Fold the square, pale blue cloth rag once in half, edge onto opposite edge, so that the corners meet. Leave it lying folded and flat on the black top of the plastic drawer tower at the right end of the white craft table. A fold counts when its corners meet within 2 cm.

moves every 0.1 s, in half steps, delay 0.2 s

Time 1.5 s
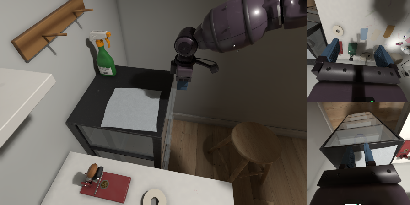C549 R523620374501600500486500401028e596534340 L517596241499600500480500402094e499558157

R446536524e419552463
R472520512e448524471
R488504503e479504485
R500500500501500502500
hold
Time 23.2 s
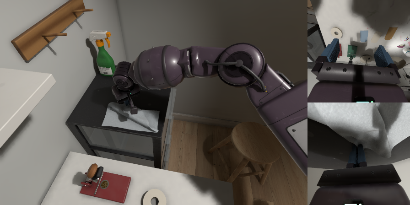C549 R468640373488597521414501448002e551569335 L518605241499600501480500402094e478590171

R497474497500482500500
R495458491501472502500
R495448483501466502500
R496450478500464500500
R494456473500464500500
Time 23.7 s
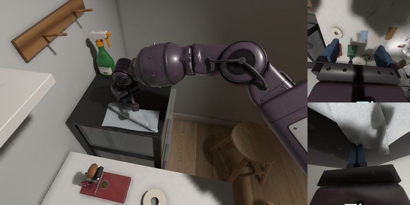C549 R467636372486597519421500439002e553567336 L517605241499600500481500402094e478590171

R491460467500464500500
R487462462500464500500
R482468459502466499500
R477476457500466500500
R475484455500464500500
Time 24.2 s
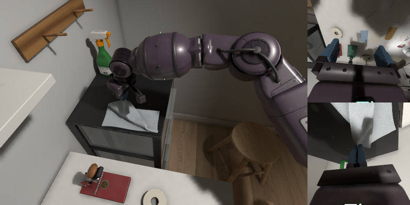C549 R465624364480597513445500417002e557564337 L518604241499600501481500402094e478590171

R471494458500464500500
R468502459500466500500
R467510464500470500500
R474512476500478500500
R488508489500488500500
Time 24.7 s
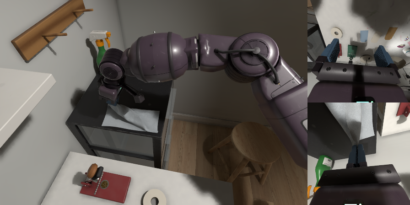C549 R458621353477597507473500404003e553563334 L518604241499600500480500402094e478590171

R498502499
hold
hold
hold
hold
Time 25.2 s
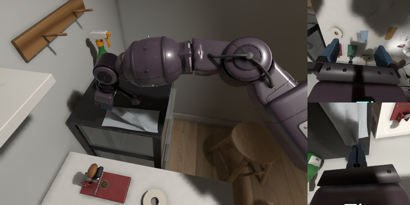C549 R455622350476597504484500401003e550564333 L518604241499600501481500402094e478590171

R485522490500498500500
R468542482500496500500
R460556478500496500500e460538484
R466552485500496500500
R478544490
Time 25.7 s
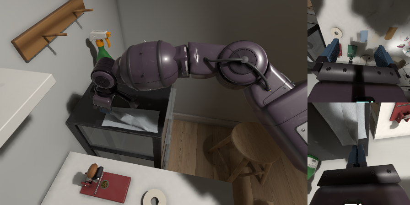C549 R452627348476597504485500401003e547566331 L518604241499600501480500402094e478590171

R485534490501498502526
R492522494
hold
R500500500
hold
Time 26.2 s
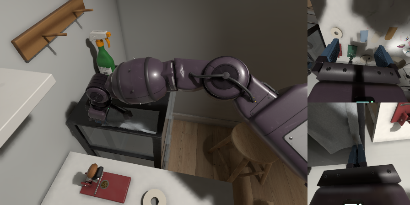C549 R446637345476597504487500401003e541573328 L517605241500600501480500402094e478590171

hold
hold
hold
hold
R511480495
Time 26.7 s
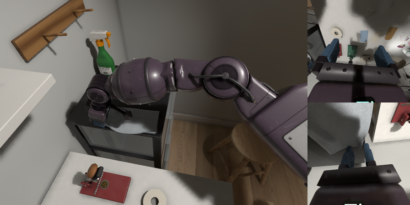C549 R446637345476597504487500401029e541573328 L517605241500600500481500402094e478590171

R523458487
R546442479
R565444471
R577454465
R583460462
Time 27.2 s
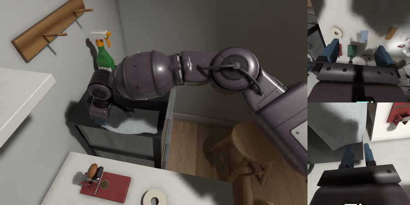C549 R451630343475597504487501401029e547567331 L517604241499600501480500402094e478590171

R588466460
R592470459
R594476459
R594480459
R595482460
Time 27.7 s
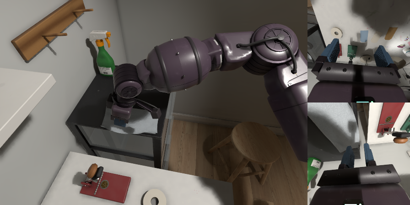C549 R473619333475597504487501401029e569562342 L518605241500600501480500402094e478590171

R595484460
R592486459
R587490463
R576492468
R559494475
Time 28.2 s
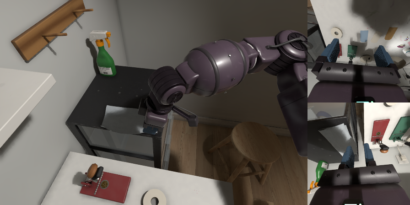C549 R497615322475597504487501401029e589572352 L518605241500600501481500402094e478590171

R534496486
R513500494
hold
R500500500499500498500
hold
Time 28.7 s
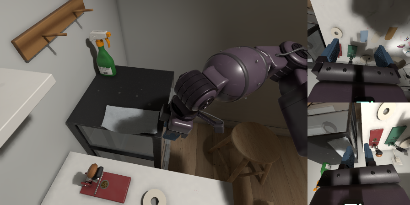C549 R509613317475597504487500401029e596581356 L518605241500600501480500402094e478590171

hold
hold
hold
hold
hold
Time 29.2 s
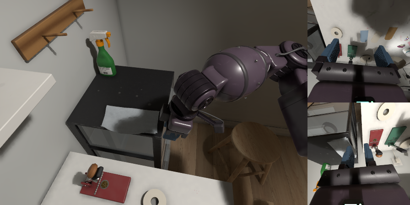C549 R509613317476597503487500401029e596581356 L517605241499600501480500402094e478590171

hold
hold
hold
hold
hold
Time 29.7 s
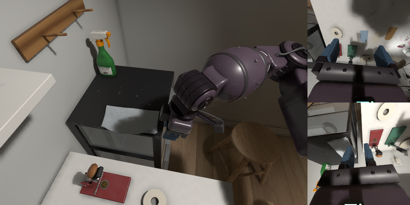C549 R509613317476597503487500401029e596581356 L517605241499600501480500402094e478590171

done
